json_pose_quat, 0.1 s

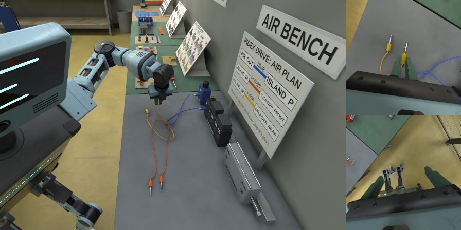R 426 -259 377, 0 0 -100, 0 -100 0, 110. L 285 594 78, -25 25 -94, 72 70 -1, 12. Base. Camera 653 -138 672, -28 72 -64, 92 39 4
{"right": {"position": [0.426, -0.259, 0.377], "rotation": [0.000, 1.000, 0.000, 0.000], "gripper": 0.110}, "left": {"position": [0.285, 0.594, 0.078], "rotation": [0.166, -0.382, -0.907, -0.066], "gripper": 0.012}, "base": [0.000, 0.000, 0.000]}

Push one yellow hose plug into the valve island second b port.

{"left": {"position": [0.309, 0.581, 0.080], "rotation": [0.158, -0.452, -0.874, -0.079], "gripper": 0.001}}
